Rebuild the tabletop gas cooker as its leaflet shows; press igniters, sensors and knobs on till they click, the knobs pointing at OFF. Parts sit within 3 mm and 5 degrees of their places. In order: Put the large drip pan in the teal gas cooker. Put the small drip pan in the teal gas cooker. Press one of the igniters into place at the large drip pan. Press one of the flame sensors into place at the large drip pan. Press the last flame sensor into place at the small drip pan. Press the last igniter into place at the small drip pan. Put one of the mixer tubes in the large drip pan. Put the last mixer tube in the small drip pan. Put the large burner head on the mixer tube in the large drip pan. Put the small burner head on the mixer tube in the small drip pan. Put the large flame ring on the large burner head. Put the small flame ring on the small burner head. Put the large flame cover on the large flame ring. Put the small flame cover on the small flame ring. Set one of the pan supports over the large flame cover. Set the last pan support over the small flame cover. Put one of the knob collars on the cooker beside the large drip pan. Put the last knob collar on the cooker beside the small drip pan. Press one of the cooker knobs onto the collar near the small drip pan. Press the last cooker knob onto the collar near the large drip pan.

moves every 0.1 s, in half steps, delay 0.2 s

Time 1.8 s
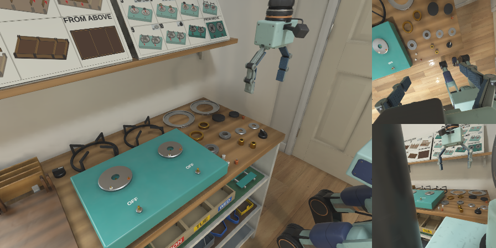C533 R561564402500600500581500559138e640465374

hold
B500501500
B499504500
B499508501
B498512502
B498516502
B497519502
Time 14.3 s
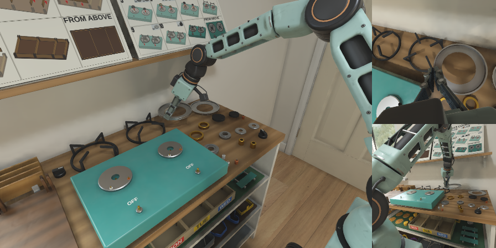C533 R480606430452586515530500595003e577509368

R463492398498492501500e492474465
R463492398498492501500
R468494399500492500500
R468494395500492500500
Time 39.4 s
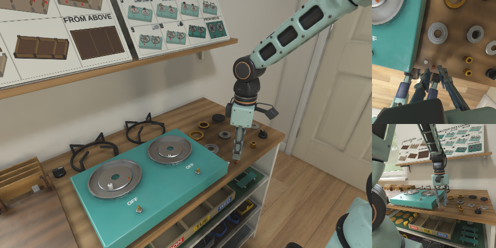C533 R543616388499600499534501594026e590489340

hold
hold
hold
R500514500
R502526499
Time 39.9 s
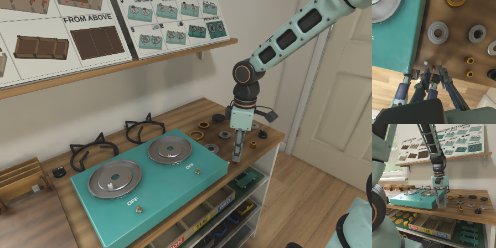C533 R543617388499600500534501594026e590489341

R502528499
R499520498
R499512498
R500506500500500500474
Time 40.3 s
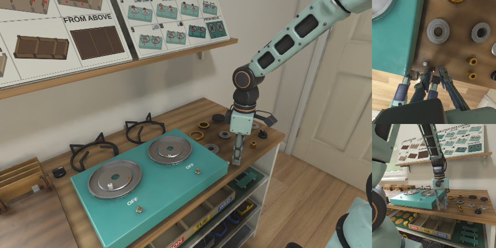C533 R544622388499600500534501594026e589490344

hold
hold
R500500500
hold
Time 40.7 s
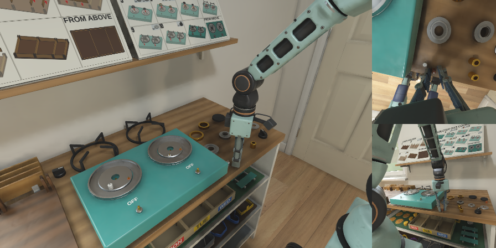C533 R544623388499600499534501594013e589491345

hold
hold
hold
R500482500
R498464499
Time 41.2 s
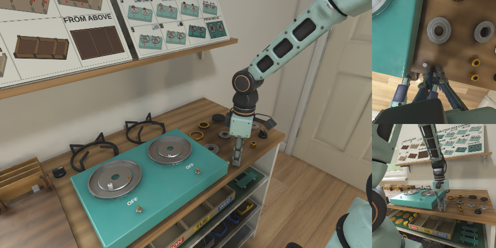C533 R544623388499600500534501594010e589491345

R484448494
R472448492
R481464491
hold
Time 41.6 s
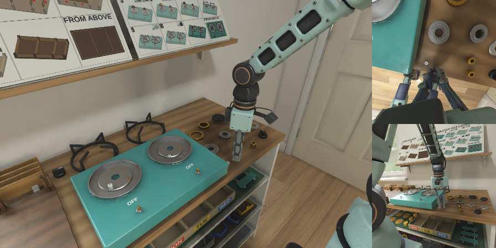C533 R541615387499600500534500594010e589488338

hold
hold
R487486498500502500500
R470472490500504500500
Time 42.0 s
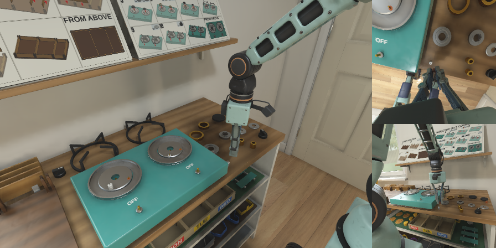C533 R540612386499600499534501594010e589488337

R446468481502508499500
R429472471500514500500
R417478466500516500500
R408484465498518501500
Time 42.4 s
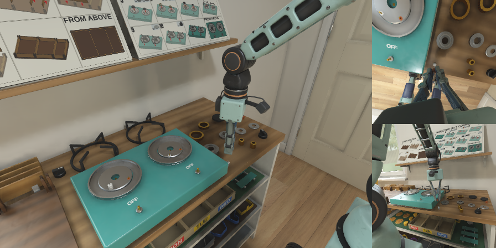C533 R533607384499600500537500593010e587487335

R406490465498518501500
R409494467501518502500
R411498466501516502500
R408500465499516502500
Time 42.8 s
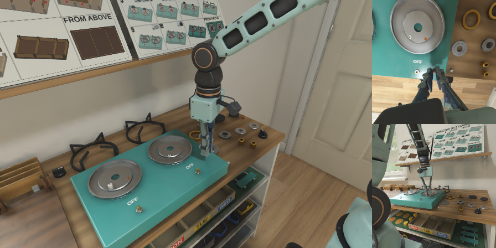C533 R514603376500600499549500587010e580490339

R406502465499518502500
R404502466501518502500e443530519
R404500466501518502500
R405500468501518502500
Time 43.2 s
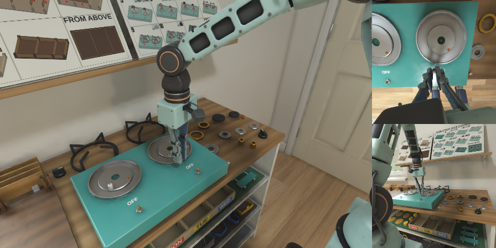C533 R494603369500600499560501580010e568495342

R406502465501516502500
R408504465501516502500
R424504470501514502500
R443504477501510502500
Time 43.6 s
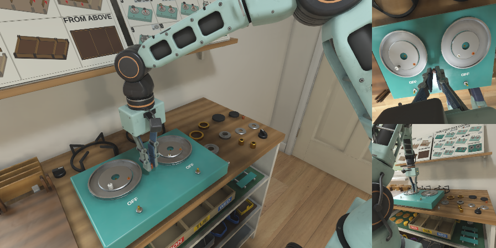C533 R472603361500600499570501571010e553503345

R469504488501506502500
R488504495
hold
hold
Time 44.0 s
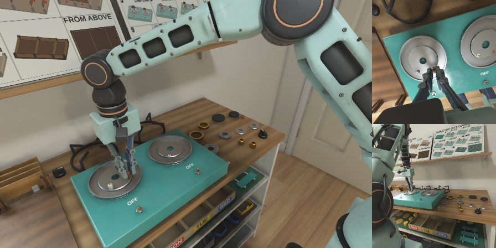C533 R460604356499600500576500565010e543509343

hold
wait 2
R501504502
R501510502
R501512502
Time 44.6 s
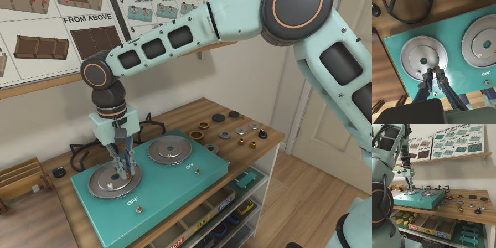C533 R459604356499600500576501565010e543509343

R500512500
R500512500
R500514500
hold
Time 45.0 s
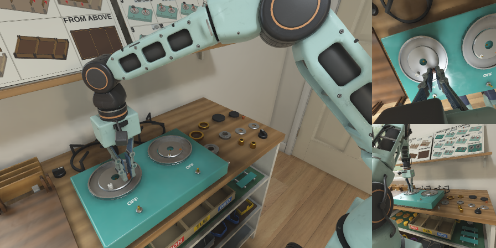C533 R460607356499600500576501565010e543510343

hold
R502504499
R502500499
R500498500
hold
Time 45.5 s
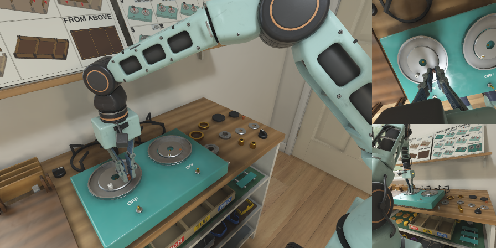C533 R460608356499600500576501565010e543510344

hold
hold
hold
R502498499500500500514
R502498499500500500511
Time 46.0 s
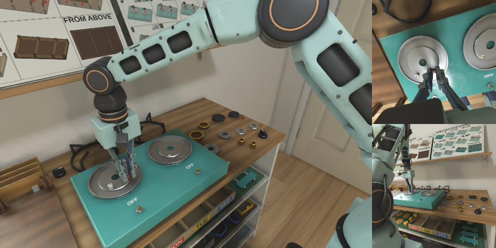C533 R460608356499600500576501565010e543510344

R500500500
hold
hold
hold
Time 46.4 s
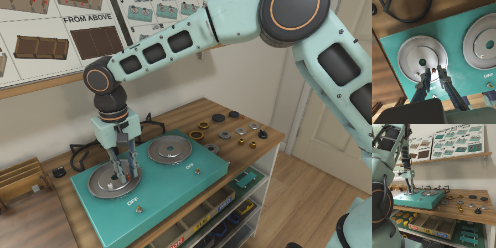C533 R460608356499600500576501565022e543510343

R499488498
R499476498
R501470502
R507472508
R524476524
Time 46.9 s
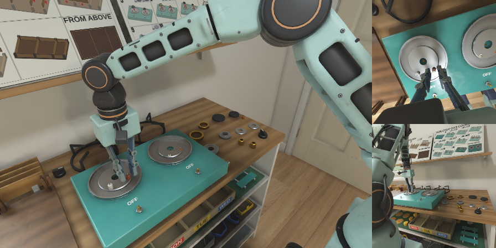C533 R460605356499600500576501565022e543509343

R544484543500500500504
R562492561e549478523
R574498574
R578504579
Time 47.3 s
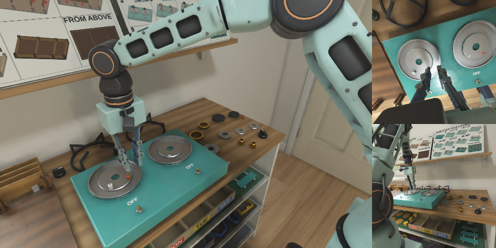C533 R465600361499600500576501565023e548506344

R575506576
R577506575
R579506576
R582510580
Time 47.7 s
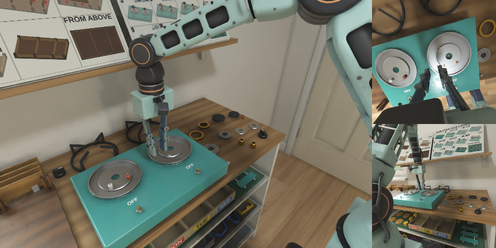C533 R481600378499600500576501565026e560501349

R580512580
R576514580
R575516578e536508529
R577518577
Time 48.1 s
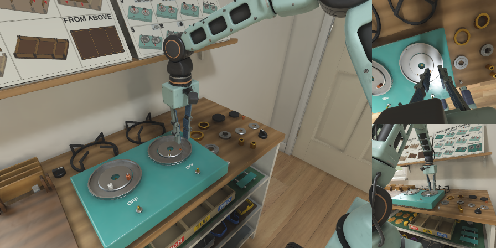C533 R499602395498600500576501565026e569499352

R579518576
R577516577
R577516581
R579516583
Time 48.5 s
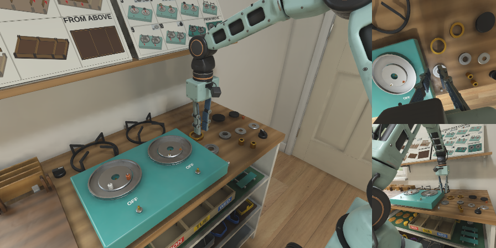C533 R516606412499600500576501565026e577501359

R578516579
R582518578
R582520578
R580518580e533534540
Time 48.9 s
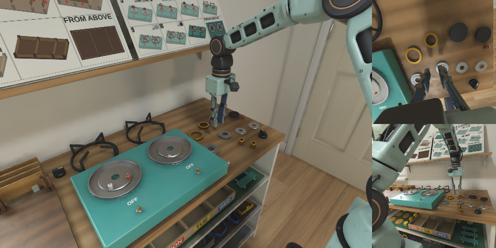C533 R533609430499600500576501565026e583506366

R578516581e534540542
R575514578
R574512574
R562510561
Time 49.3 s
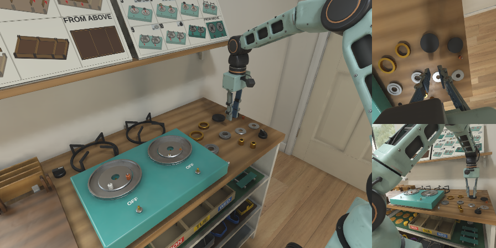C533 R551613448499600499576501565026e590514375

R549510546
R526510525
R510508512
R499504504
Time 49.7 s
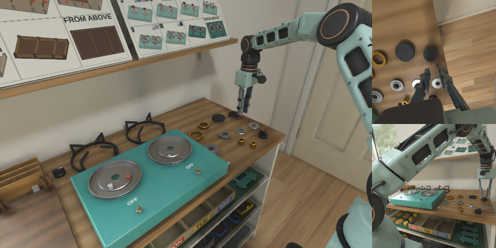C533 R565616462499600499576501565026e594523383

hold
hold
hold
hold
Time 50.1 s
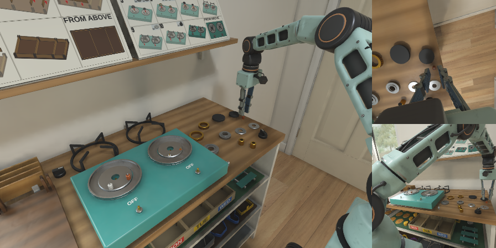C533 R566617463499600500576501565026e594524383

R500514500
R500528500
R500530500
R499522498
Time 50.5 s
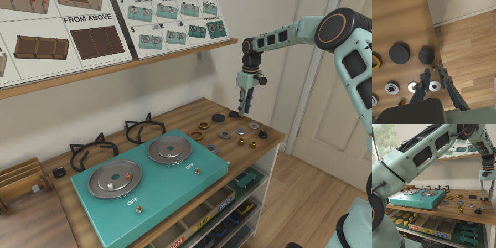C533 R566620463499600500576501565026e594525383

R500512500502500499500
R499506502502500499474
R498502501
R500502500
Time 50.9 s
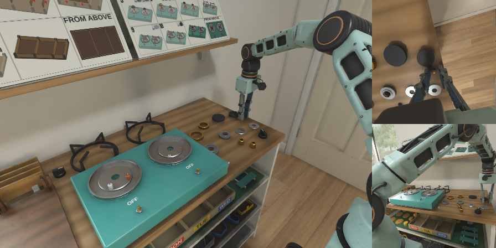C533 R566623463499600501576500565026e594526384

hold
R500502500
hold
hold
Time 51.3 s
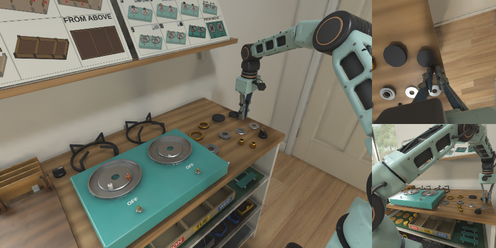C533 R566623463499600501576500565011e594526384

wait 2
R500484500
R499466498
R490448488
R482450480
R485466486
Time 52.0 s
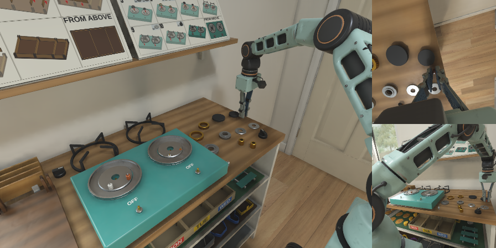C533 R565620463499600501576500565011e594524383

hold
hold
hold
R490498488
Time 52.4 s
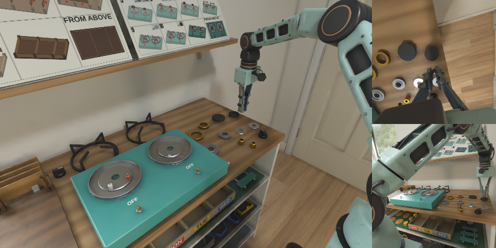C533 R563612460499600501576500565011e593520380

R479496477
R459490460
R442488444e486468473
R434488432e482464468
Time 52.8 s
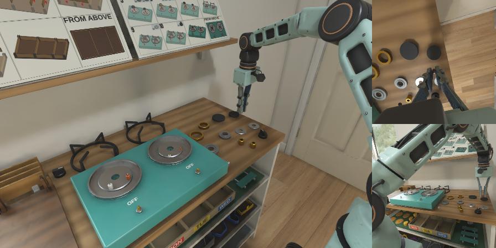C533 R561612458499600501576500565011e592518379

R431488429e477464465
R428488428e475468466
R431490429e476472468
R430490427e474474470
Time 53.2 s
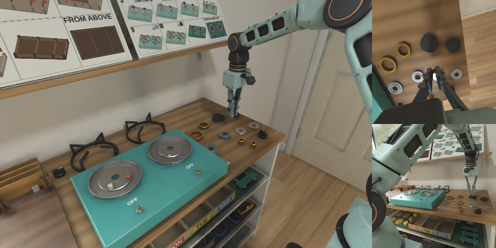C533 R547610444499600501576500565011e588510371

R430490425e474476470
R431490424e474480468
R431490424e474482468
R431492424e475486472
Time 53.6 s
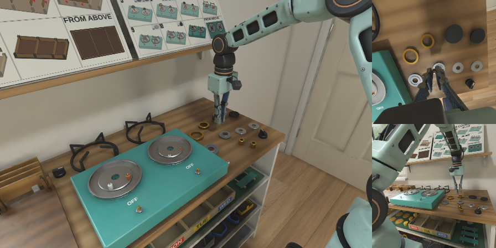C533 R531608428500600501576500565011e582504364

R432492426e474488475
R433494428e470492478
R431494429e469494480
R430496427e467498481
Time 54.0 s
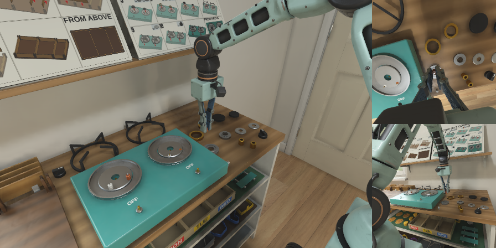C533 R516606411499600501576500565011e577500357

R433494430e470500482
R445496441e473502487
R458500456e479502492
R475504474
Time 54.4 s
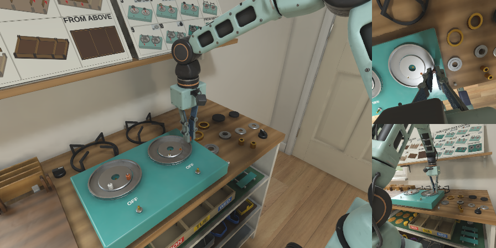C533 R500604393500600501576500565011e568499351

R490504488
hold
hold
hold
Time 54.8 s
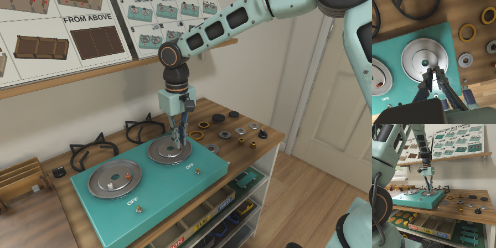C533 R495605389499600501576500565011e567500351

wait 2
R500502500
R500506500
R501510502
R501512502
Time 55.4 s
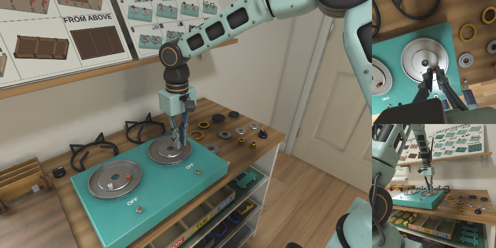C533 R495605389499600501576500565011e567500351

R500514500
R500512500
hold
hold
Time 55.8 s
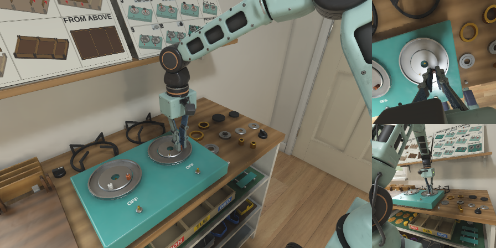C533 R495608389499600501576500565011e566500352

R500502500
R502498499
R502496499
hold
hold
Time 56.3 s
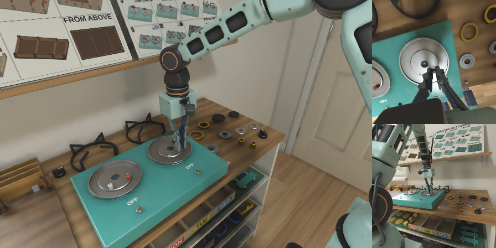C533 R495608389499600501576500565011e566500352

hold
hold
R502496499499500498514
R502496499499500498511
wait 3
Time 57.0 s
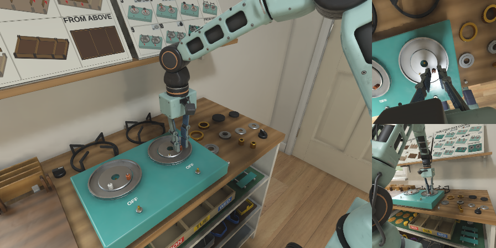C533 R496607389500600501576500565022e566500352

hold
R498482499
R500464500500502500500
R512460498500510500500
R525464499500520500500
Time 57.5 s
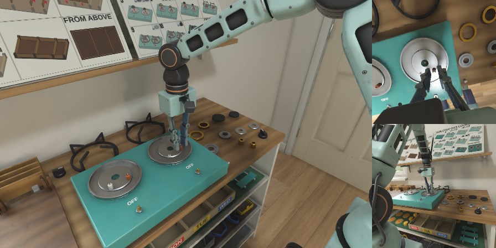C533 R495603388500600500577500564022e567499350

R546470494500538500500
R565478493500554500504
R577486494500564500500
R580496495500568500500
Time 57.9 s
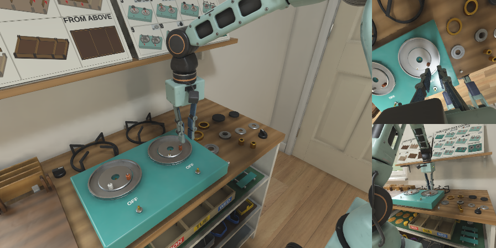C533 R503597388500600501588500547022e571495346

R580508497500570500500
R582522494498570501500
R580536495498566499500
R574550497499560498500
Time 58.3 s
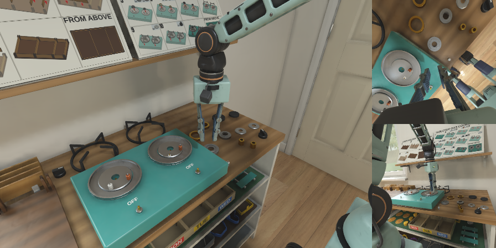C533 R523598386499600501599501489026e581488333

R554566498500544500500
R533574498500528500500
R515560500499514498500
R504534501
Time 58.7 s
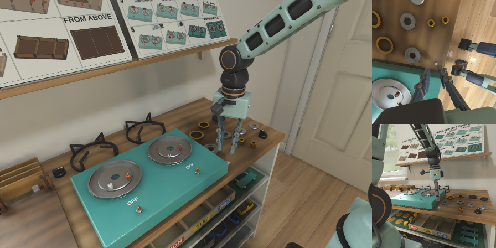C533 R534610386499600501590501457026e582487333

R500514500
R500504500
hold
hold
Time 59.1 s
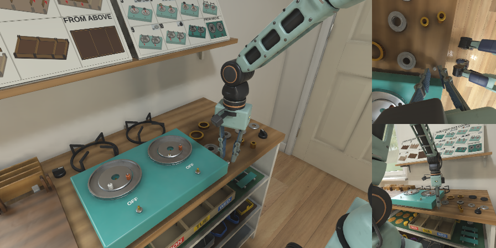C533 R535617386500600500589500454026e580489337

hold
R498514501
R498528499
R499530498e496508522
R500524500
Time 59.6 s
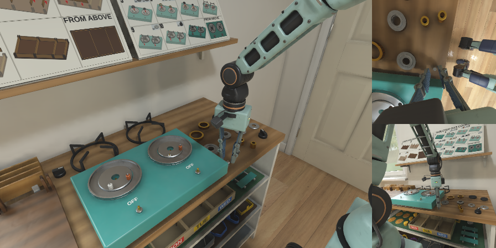C533 R535620386500600500589500454026e579490339

R500514500
R498504499500500500474
R499502498
hold
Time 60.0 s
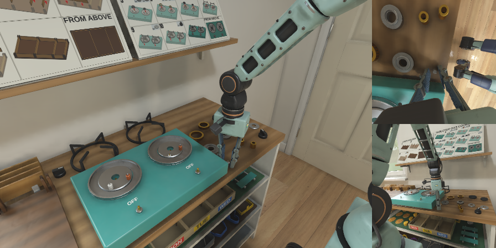C533 R535623386500600501589500454026e579491341

hold
hold
hold
hold
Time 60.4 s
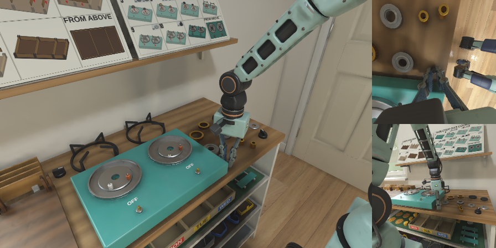C533 R535623386500600501589500454011e578491342

R500482500
R501462498
R503448495
R504450493
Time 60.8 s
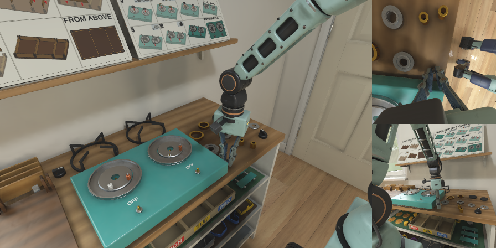C533 R535619385500600501589500454011e580490339

R505466494500500500500
hold
R500500500
hold
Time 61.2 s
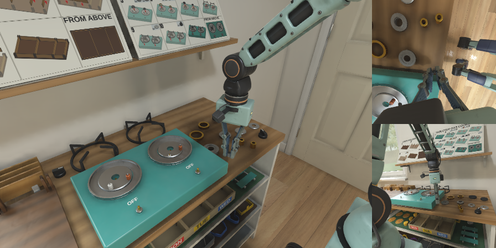C533 R536612384500600501589501454011e582487334

R496498501500498500500
R487484500500492500500
R472468498500482500500
R447464497500464500500
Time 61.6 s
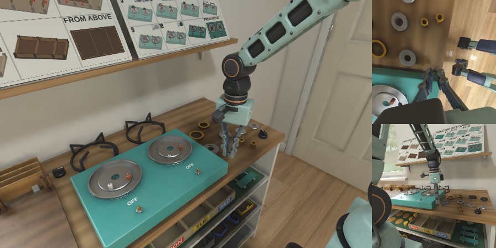C533 R535612384500600501590500456011e582487334

R426468497500450500500
R413474495500440500500
R410478492500438500500
R408482494500438500500
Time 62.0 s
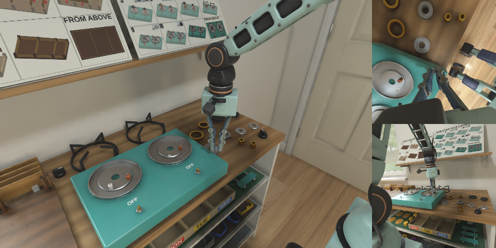C533 R522604384500600501599500485011e580488334

R407484495500436500500
R410492493502438501500
R412500491502438501500
R427510493501450502500e465532536
